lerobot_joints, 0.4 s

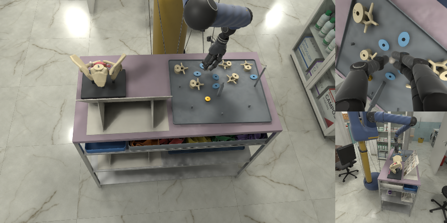R joints 88 37 -128 127 -76 -24 95, 474 -295 941, -2 -29 -96, 6 95 -29, 7, tips 0 -17 177, 15 9 177, -15 16 179. Torso joints 938. Base. Camera 1033 -1204 2159, -34 38 -86, 66 75 6
{"j1.pos": 87.7, "j2.pos": 37.2, "j3.pos": -128.5, "j4.pos": 127.4, "j5.pos": -76.3, "j6.pos": -24.3, "j7.pos": 95.3, "grip.pos": 4, "thumb_x.pos": 0.0, "thumb_y.pos": -16.9, "thumb_z.pos": 176.8, "index_x.pos": 15.2, "index_y.pos": 9.0, "index_z.pos": 177.2, "middle_x.pos": -15.2, "middle_y.pos": 15.7, "middle_z.pos": 178.7, "t1.pos": 938.1, "forward.pos": 0.0, "left.pos": 0.0, "turn_left.pos": 0.0}

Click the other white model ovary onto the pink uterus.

{"j1.pos": 90.2, "j2.pos": 43.3, "j3.pos": -129.9, "j4.pos": 129.4, "j5.pos": -74.1, "j6.pos": -26.0, "j7.pos": 86.7, "grip.pos": 0, "thumb_x.pos": 0.0, "thumb_y.pos": -13.3, "thumb_z.pos": 175.8, "index_x.pos": 15.2, "index_y.pos": 8.2, "index_z.pos": 177.2, "middle_x.pos": -15.2, "middle_y.pos": 11.1, "middle_z.pos": 176.6, "t1.pos": 937.7, "forward.pos": 0.0, "left.pos": 0.0, "turn_left.pos": 0.0}
